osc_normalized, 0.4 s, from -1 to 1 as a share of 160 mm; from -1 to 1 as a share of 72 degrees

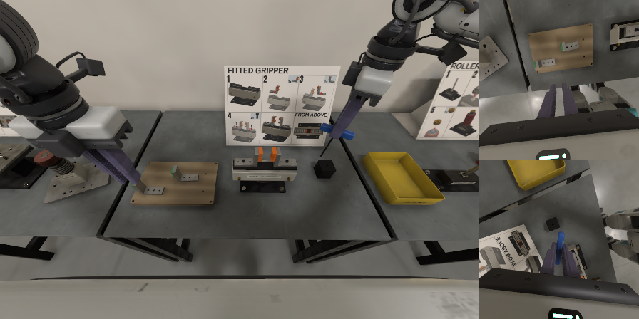R 469 -261 1070, 0 0 -100, -86 51 0, 15. L 334 247 1058, 0 0 -100, -1 -100 0, 16. Base. Head 0 52. Camera 145 0 1361, 62 0 -79, 0 -100 0

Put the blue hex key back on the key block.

[0.045, -0.187, -0.135, -0.005, 0.002, 0.224, 0.92, 0.000, 0.000, 0.000, 0.000, 0.000, 0.000, 0.75, 0.000, 0.000, 0.000, 0.000, 0.000]
